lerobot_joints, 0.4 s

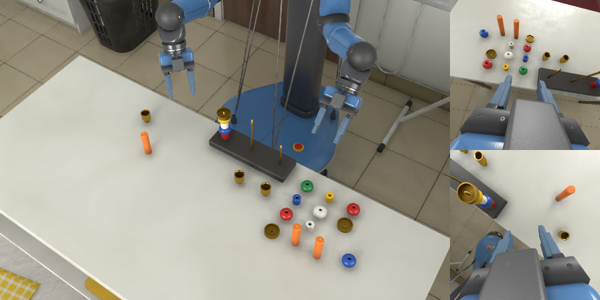R joints -22 24 92 11 -97 -29, 582 35 140, 24 31 -92, 81 -58 2, 55. L joints 46 -4 122 27 -82 -34, 454 459 149, 70 9 -71, 13 -99 0, 54. Torso joints 667. Camera 1276 889 1217, -44 -44 -78, -67 74 -4
{"right_j1.pos": -22.1, "right_j2.pos": 24.4, "right_j3.pos": 92.4, "right_j4.pos": 11.2, "right_j5.pos": -96.6, "right_j6.pos": -29.0, "right_grip.pos": 59, "left_j1.pos": 45.9, "left_j2.pos": -3.5, "left_j3.pos": 122.3, "left_j4.pos": 26.5, "left_j5.pos": -81.5, "left_j6.pos": -33.5, "left_grip.pos": 58, "t1.pos": 666.8}

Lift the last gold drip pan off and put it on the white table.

{"right_j1.pos": -31.6, "right_j2.pos": 17.9, "right_j3.pos": 101.4, "right_j4.pos": 3.6, "right_j5.pos": -87.1, "right_j6.pos": -9.6, "right_grip.pos": 62, "left_j1.pos": 45.9, "left_j2.pos": -3.5, "left_j3.pos": 122.3, "left_j4.pos": 26.5, "left_j5.pos": -81.5, "left_j6.pos": -33.5, "left_grip.pos": 58, "t1.pos": 666.8}
